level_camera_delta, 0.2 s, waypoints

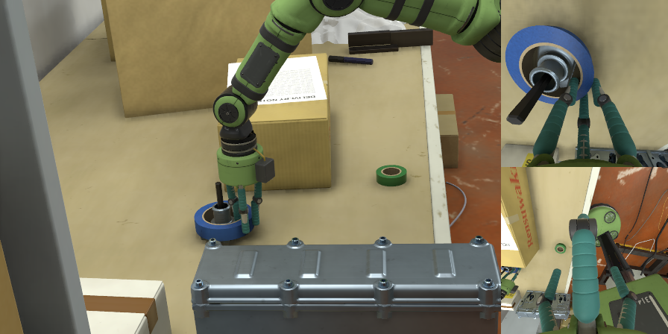R 338 459 1741, 0 100 0, 79 0 61, 102. L -73 739 1354, -1 100 0, 90 1 44, 24. Camera 770, -4 42 91, 100 9 0

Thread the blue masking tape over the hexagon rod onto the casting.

R500500500500500500501 L500500500500500499514
